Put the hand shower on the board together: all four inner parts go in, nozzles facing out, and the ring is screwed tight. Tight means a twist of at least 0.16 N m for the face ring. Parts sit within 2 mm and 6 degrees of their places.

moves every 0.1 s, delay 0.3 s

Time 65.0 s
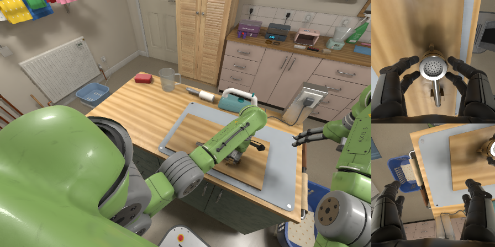C550 R618620322500600502420499560126t518426647i518574647m482574647r482426647e577583260 L555659341500600500444499417057t519537647i518464647m482463647r482536646e494602293

Lt500494500i500505500m500505500
L499499499500503500500t500498499
L499499500500514500500t500495498i500507498m500507498r500493498
L499499500500528500500t500492498i500512497m500512497r500488497
L499499499500541500500i500512497m500512497r500487497
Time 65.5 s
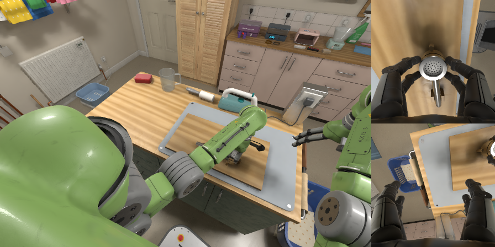C550 R618620322500600502420499560126t518426647i518574647m482574647r482426647e577583260 L555659341500600499443499418048t519532647i518468647m482467647r482532647e494602293

L499499499500549500500
L499499499500552500500
L499499499500553500500
L499499499500554500500
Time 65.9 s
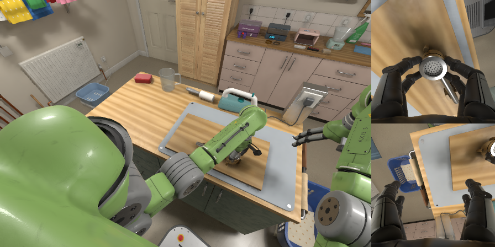C550 R618620322500600502420499560126t518426647i518574647m482574647r482426647e577583260 L555659341499600500412499452044t519529646i518470646m482469646r482531646e494604293

L499499499500554500500
L500499499500553500500
L499499499500553500500
L499499499500553500500
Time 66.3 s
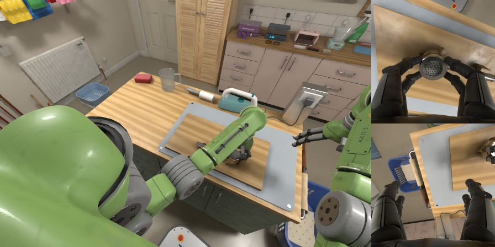C550 R618620322500600502420499560126t518426647i518574647m482574647r482426647e577583260 L555659341499600500402499518044t519529646i518470646m482469646r482531646e495607293

L499499500500553500500
L500499500500554500500
L499499499500554500500
L499499499500553500500
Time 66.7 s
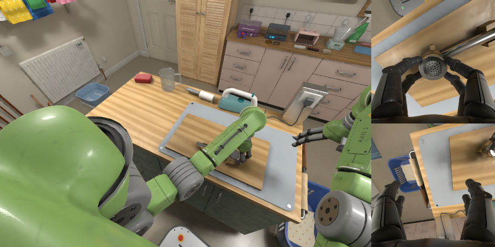C550 R618620322500600502420499560126t518426647i518574647m482574647r482426647e577583260 L555659341499600500451499587044t519529646i518470646m482469646r482531646e495611293

L499499499500553500500
L499499499500554499500
L499499499500554499500
L499499499500553500500
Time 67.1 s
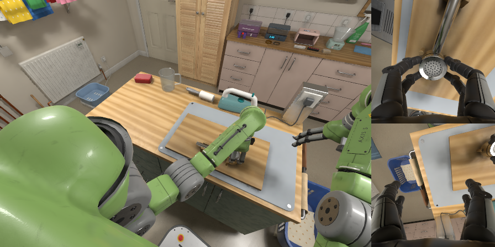C550 R618620322500600502420499560126t518426647i518574647m482574647r482426647e577583260 L555659341500600500517500598044t519529646i518470646m482469646r482531646e495614294

L499499499500552500500
L499499499500545500500
L499499500500535500500
L499499500500520500500
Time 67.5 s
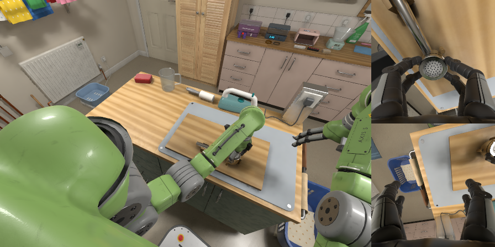C550 R618620322500600502420499560126t518426647i518574647m482574647r482426647e577583260 L555659341500600500582500557044t519529646i518470646m482469646r482531646e496618294

hold
L499499499501501500500
hold
L499499499500500500500
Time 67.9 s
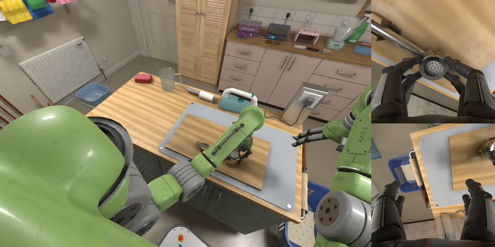C550 R618620322500600502420499560126t518426647i518574647m482574647r482426647e577583260 L555659341500600500600500509044t519529646i518470646m482469646r482531646e496619295

hold
hold
Lt499495499i500508498m500508498r500491498
L499499499500499500500t500498500i500503500m500503500r500497500
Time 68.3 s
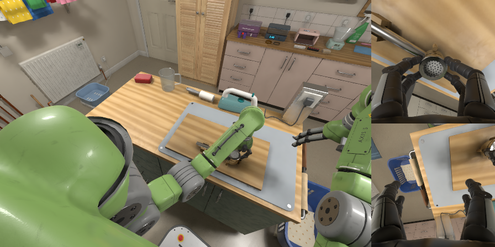C550 R618620322500600502420499560126t518426647i518574647m482574647r482426647e577583260 L555659341500600500600500508044t519529646i518470646m482469646r482531646e496620295

Lt500501500i500499500m500499500r500501500
L499499499500497500500t500501500i500499500m500499500r500501500
L499499499500486500500t500502500i500498500m500498500r500502500
L499499499500473500500t500502500i500498500m500498500r500502500
L499499499500459500500t500504500i500496500m500496500r500504500
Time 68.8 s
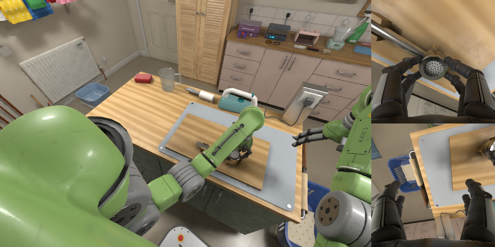C550 R618620322500600502420499560126t518426647i518574647m482574647r482426647e577583260 L555659341500600500600500509045t519530647i518469647m482468647r482532647e496620295

L499499499500450500500
L499499499500447500500t500503500m500498500
L499500499500447500500
L500499499500446500500
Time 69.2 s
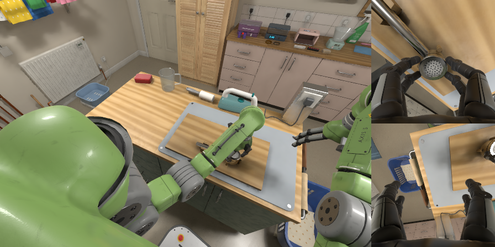C550 R618620322500600502420499560126t518426647i518574647m482574647r482426647e577583260 L555659341500600500590500545051t519533647i518466646m482466646r482534647e496618294

L500499499500446500500e501494500
L499499500500446500500t499501500
L499500500500446500500
L499499499500446500500
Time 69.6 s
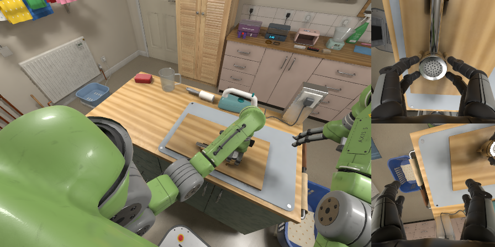C550 R618620322500600502420499560126t518426647i518574647m482574647r482426647e577583260 L555659341500600500532500595056t519536646i518464646m482464646r482536647e495614294

L499499499500446500500
L499499499500446500500
L499500499500446500500
L499499499500446500500
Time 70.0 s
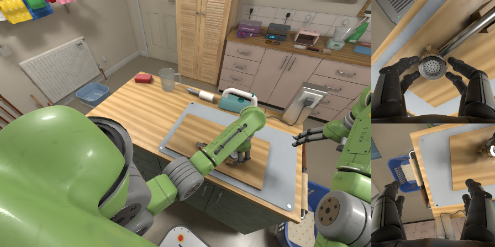C550 R618620322500600502420499560126t518426647i518574647m482574647r482426647e577583260 L555659341500600500464500593056t518536646i518464646m482464646r482536647e495610293

L499499499500446500500
L499499500500446500500
L500499499500446500500e501494501
L499499499500446500500e501498501
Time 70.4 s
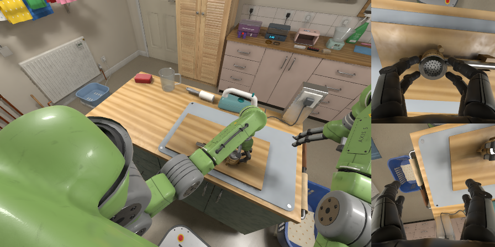C550 R618620322500600502420499560126t518426647i518574647m482574647r482426647e577583260 L555659341500600500408500539056t518537646i518464646m482464646r482536647e494606293

L499499499500446500500e501500501
L499500500500446500500e501501501
L499499500500447500500
L499499499500455500500
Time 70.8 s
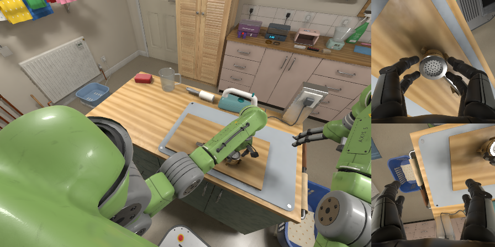C550 R618620322500600502420499560126t518426647i518574647m482574647r482426647e577583260 L555659341499600500412499453056t518537646i518464646m482464646r482536647e494603293

L499499499501464500500
L499500499501480500500
L499499499500493500500
Le501511501
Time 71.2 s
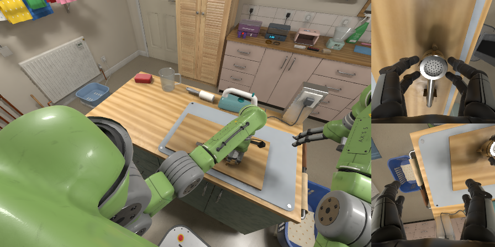C550 R618620322500600502420499560126t518426647i518574647m482574647r482426647e577583260 L555659341500600499467499406056t518537646i518464646m482464646r482536647e494601293

Le501513501
hold
hold
Lt500497500i500503500m500503500r500497500
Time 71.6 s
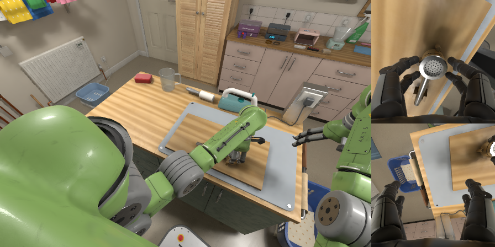C550 R618620322500600502420499560126t518426647i518574647m482574647r482426647e577583260 L555659341500600499485499401056t518537646i518464646m482464646r482536647e494601293

L499500499500501500500t500495500i500505500m500505500r500495500
Lr500495500
L499499499500503500500t500495500i500505500m500505500r500495500
L500499500500514499500m500504499r500496499
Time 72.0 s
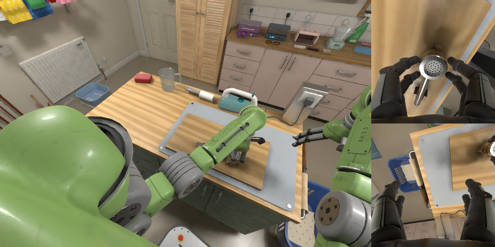C550 R618620322500600502420499560126t518426647i518574647m482574647r482426647e577583260 L555659341500600499485499401054t518535647i518465646m482465647r482535647e494603293

L500499500500528499500t500494499i500509498m500509498r500491498
L499499499500541500500t500492498i500512497m500512497r500488497
L499499499500549500500m500511498
L499499499500553500500
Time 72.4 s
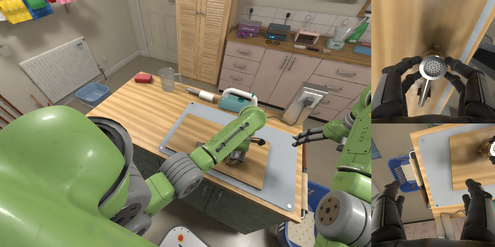C550 R618620322500600502420499560126t518426647i518574647m482574647r482426647e577583260 L555659341500600499470499404047t518531647i518468647m482469646r482532647e494603293

L499499499501554500500
L499499499500554500500
L499499499500554500500
L499499500500555500500
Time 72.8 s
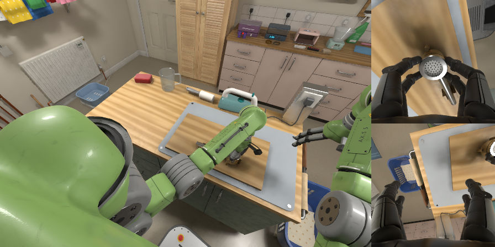C550 R618620322500600502420499560126t518426647i518574647m482574647r482426647e577583260 L555659341499600499415499447045t518531646i518470646m482470646r482531646e495606293

L500499499500555500500
L500499499500554500500
L499499499500554500500
L499499499500554500500
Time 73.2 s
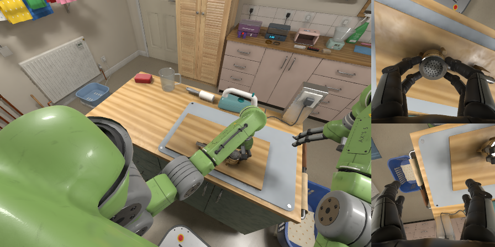C550 R618620322500600502420499560126t518426647i518574647m482574647r482426647e577583260 L555659341499600500403499524045t518531646i518470646m482470646r482531646e495609293

L499499499500554500500
L499499499500554500500
L499499500500554500500
L499499499500554500500
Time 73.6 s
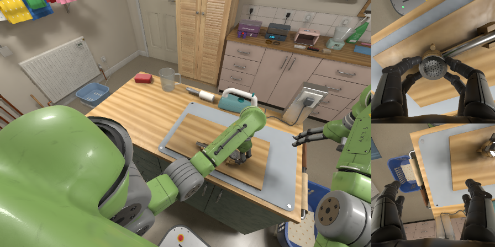C550 R618620322500600502420499560126t518426647i518574647m482574647r482426647e577583260 L555659341500600500449500586045t518531646i518470646m482470646r482531646e495613294

L499498499500555500500
L499498499500555499500
L499499500500554499500
L499499500501554500500e502503501
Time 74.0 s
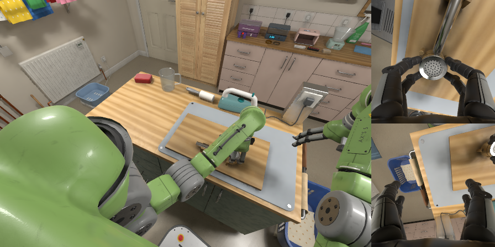C550 R618620322500600502420499560126t518426647i518574647m482574647r482426647e577583260 L555659340500600500526500597045t518531646i518470646m482470646r482531646e496616294

L499498499501553500500
L499499499500546500500
L499499499500536500500
L499499499500520500500
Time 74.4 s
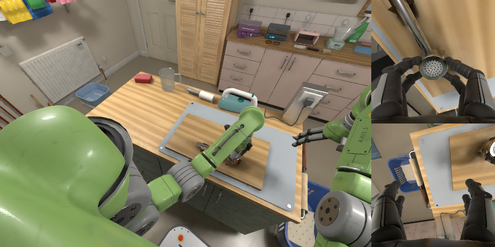C550 R618620322500600502420499560126t518426647i518574647m482574647r482426647e577583260 L555660341500600500587500549045t518531646i518470646m482470646r482531646e496619295

L499499499500507500500
hold
hold
Lt500497499i500505499m500505499r500495499
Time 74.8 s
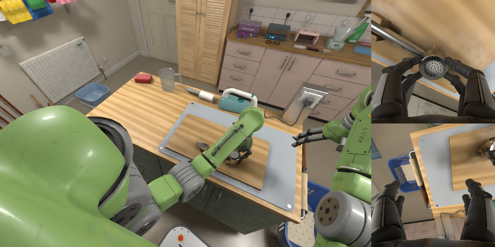C550 R618620322500600502420499560126t518426647i518574647m482574647r482426647e577584260 L555660340500600500600500508045t518531646i518470646m482470646r482531646e497621295

Lt500499500i500500501m500501500r500499500
L500498499500499500500t500501500i500499500m500499500r500501500
L500499499500496500500t500502500i500499500m500498500r500502500
L499499500500486500500t500502500i500498500m500498500r500502500
L499499499500473500500t500503500i500497500m500498500r500503500
L499499499500460500500t500503500i500497500m500497500r500503500
L499499499500451500500
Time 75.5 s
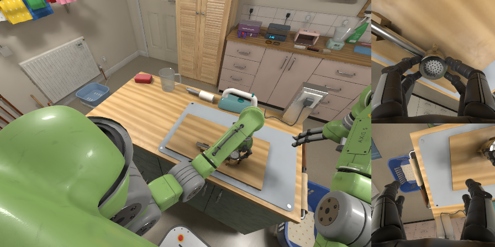C550 R618620322500600502420499560126t518426647i518574647m482574647r482426647e577584260 L555660341500600500599500510049t518532647i518468647m482468647r482532646e497621295

L499500499501448500500i500498500
L499499499501447500500t500501500m500498500r500501500
L499500499500447500500
L499499500500447500500
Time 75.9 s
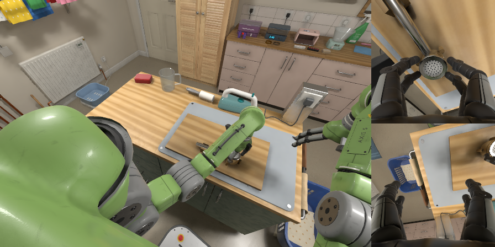C550 R618620322500600502420499560126t518426647i518574647m482574647r482426647e577584260 L555659341500600500580500560054t518535646i518465647m482465647r482535646e496618295

L499500499500447500500
L499499499500447500500
L499499499500447500500
L499499499500447500500
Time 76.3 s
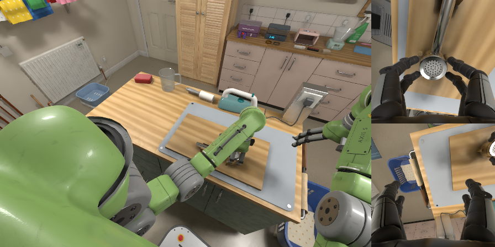C550 R618620322500600502420499560126t518426647i518574647m482574647r482426647e577584260 L555660341500600501524500597056t518536646i518464647m482464646r482536646e495614294

L499499500500447500500
L499499500500447500500
L499499499500447500500
L499499499500447499500e500495500
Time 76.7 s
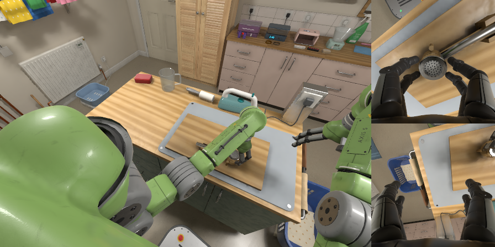C550 R618620322500600502420499560126t518426647i518574647m482574647r482426647e577584260 L555660341499600500449499586056t518536646i518464647m482464646r482536646e495609293

L499500499500447500500
L499499499500447500500
L500499499500447500500
L499499500501447500500e501497501
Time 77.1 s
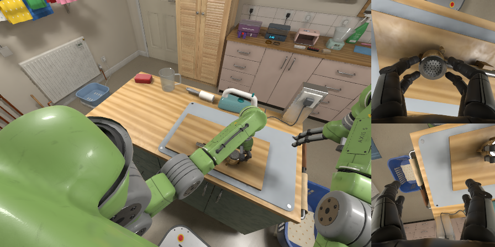C550 R618620322500600502420499560126t518426647i518574647m482574647r482426647e577584260 L555659341499600500403499525056t518536646i518464647m482464646r482536646e494606293

L499499500501447500500e501500501
L499499499500448500500e501502501
L499499499500447499500
L499500499500447500500
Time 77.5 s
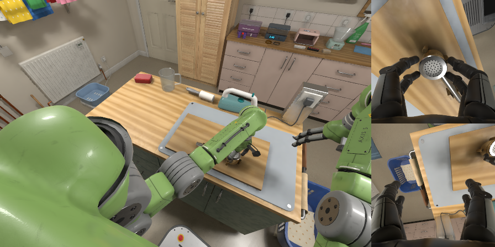C550 R618620322500600502420499560126t518426647i518574647m482574647r482426647e577583260 L555659341499600500419499442056t518536646i518464647m482464646r482536646e494602293

L499499499500447500500
L499499499500448500500
L499499499500455500500
L499499499500465500500
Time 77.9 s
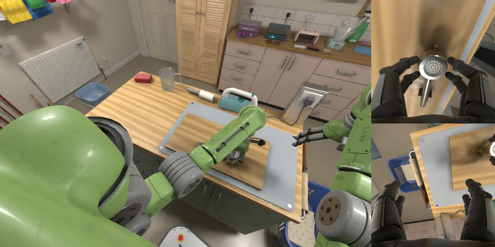C550 R618619322500600502420499560126t518426647i518574647m482574647r482426647e577583260 L555659341500600499483499402056t518536646i518464647m482464646r482536646e494601293

L499499500501480500500
L499500499500493500500
hold
hold
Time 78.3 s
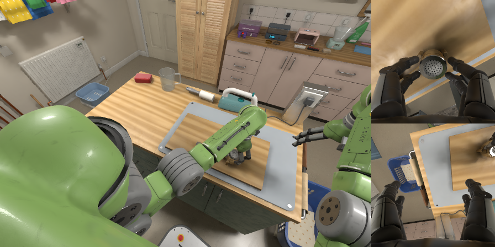C550 R618619322500600502420499560126t518426647i518574647m482574647r482426647e577583260 L555659341500600499541499409056t518536646i518464647m482464646r482536646e494597293

Lt500497500i500503500m500503500r500498500
Lt500495500i500505500m500505500r500495500
L499499499501501500500t500495500
L499499499501503500500t500495500i500505500m500505500r500495500
L499499500500514500500t500498500i500503500m500502500r500498500
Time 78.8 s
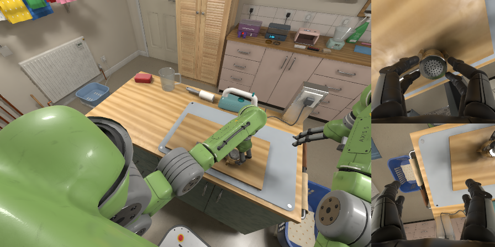C550 R618619322500600502420499560126t518426647i518574647m482574647r482426647e577583260 L555659341500600499552499414056t518536646i518464647m482464646r482536646e494596293

L499500500500528500500t500495499i500508499m500507499r500493499
L499500499500541500500t500492498i500512497m500511497r500489498
L499500499500549500500
L499499499500552500500m500510498
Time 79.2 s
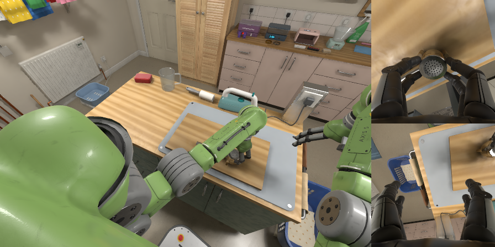C550 R618619322500600502420499560126t518426647i518574647m482574647r482426647e577583260 L555659341500600500548500412048t518532647i518468647m482468647r482531646e494597293

L499499499500553500500i500510498m500509498
L500499499500553500500
L500499499500554500500
L499499499500554500500
